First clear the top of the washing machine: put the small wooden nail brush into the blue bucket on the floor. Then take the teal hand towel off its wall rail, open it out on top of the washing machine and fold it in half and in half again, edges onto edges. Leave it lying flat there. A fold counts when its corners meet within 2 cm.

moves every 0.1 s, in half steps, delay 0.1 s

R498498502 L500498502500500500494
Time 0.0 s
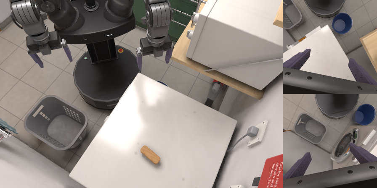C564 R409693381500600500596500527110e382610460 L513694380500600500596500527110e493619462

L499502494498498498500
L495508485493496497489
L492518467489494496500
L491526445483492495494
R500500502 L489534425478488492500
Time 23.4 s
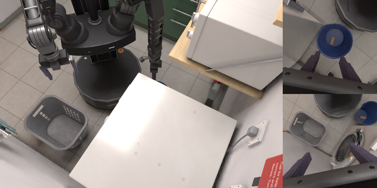C564 R409719381500600500596500527110e382637460 L523808436506600493510506599056e510657454

R500458502e502460500 L498458502e500460500
R500460502e502460500 L500460502e500460498
R498462502e502460500 L500462500e502462498
R498460502e500460500 L500460500e500462498
R498458502e500460500 L498458502e500460500
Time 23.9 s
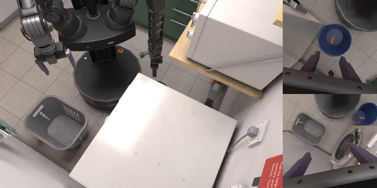C564 R409708381500600500596500527110e382626460 L523797436506600493510506599056e510646453

R498458502e500460500 L498458502e500460500
R500458502e502460500 L500458500e500460500
R500458502e502460500 L500458500e500460500
R498462502e502460500 L500462502e502462498
R498468502e502460500 L498468502e505468493
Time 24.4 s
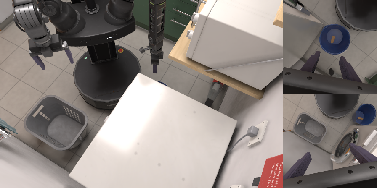C564 R410696381500600500596500527110e382614460 L523786436506600493510506599056e510635453

R498476502e502466498 L498476500e507474493
R498482500e502478500 L500482500e504484497
Re502490500 L500490502e500490500
R500494502 Le500496502
hold
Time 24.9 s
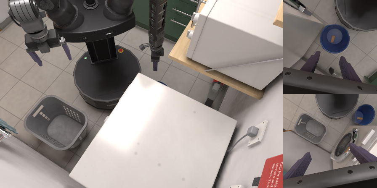C564 R409691381500600500596500527110e383607460 L523780436506600493510506599056e511629452

hold
hold
hold
R498498500500500498500
R495500495499496494500
R490502490500492486500
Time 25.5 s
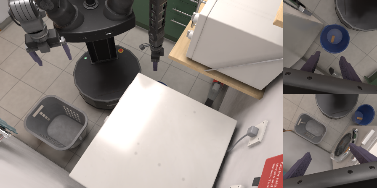C564 R410690381500600500596500527110e382607460 L523780436506600493510506599056e511629452

R487504482499490480500e463504488
R481504473496490474500e457506487
R476504468493486469500e441512488
R469506461488486464500e427518488
R458506455481486461500e417524490
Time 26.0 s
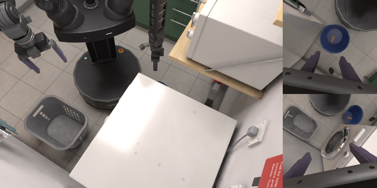C564 R406692375521598498591481537110e371609456 L523780436506600493510506599056e511629452

R449504450475488460500e408530496
R438504446469490459500e403540500
R419506443463496462500e402548509 L500498500
R407510445457500465500e404556519
R392514450452506470500e406564530
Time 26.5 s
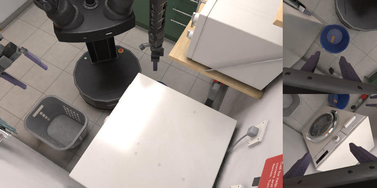C564 R389694360557580479575461554110e345619456 L523780436506600493510506599056e511629452

R379520456451512476500e411570540
R370526465453518484500e419576548
R364536477454524490500e429578557
R363542491457528495500e440580563
R365550503462530501500e453580567
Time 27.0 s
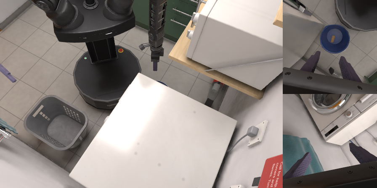C564 R355701349565549442575472561110e321639467 L523780436506600493510506599056e511629452

R372554514466532506500e464578565
R384558522473532509500e474574563
R397558528479530508500e482568558
R414556531485526509500e488562551
R430550530490522510500e496552545
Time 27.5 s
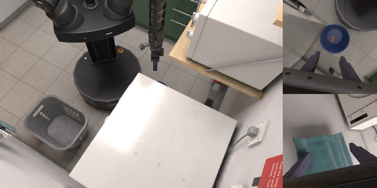C564 R321717352543530415590491542110e312660484 L523780436506600493510506599056e511629452

R444542528493520507500e501540538
R459532523495516505500e500532526
R476520514497508505500
R489510508498504502500
hold
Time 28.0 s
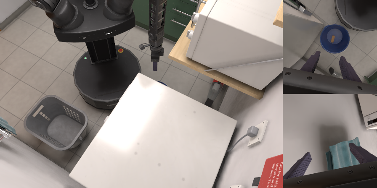C564 R306728359527526407596500528110e311671493 L523780436506600493510506599056e511629452

R500498502
hold
hold
hold
hold
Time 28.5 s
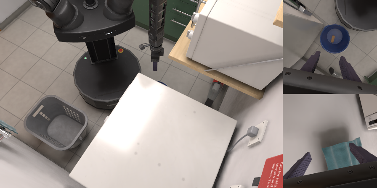C564 R306728359526525407596500527110e311672494 L523780436506600493510506599056e511629452

R504496501
hold
R502496502
hold
hold
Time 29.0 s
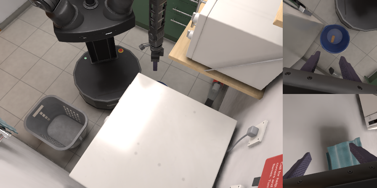C564 R306728359526526407596500527110e311671494 L523780436506600493510506599056e511629452

hold
hold
hold
hold
hold
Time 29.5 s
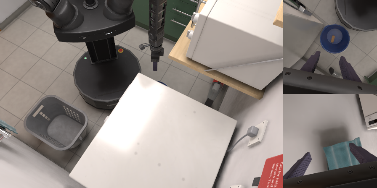C564 R306728359526526407596500527110e311671494 L523780436506600493510506599056e511629452

hold
hold
hold
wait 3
R501498496500500500460
R502498489500500502460
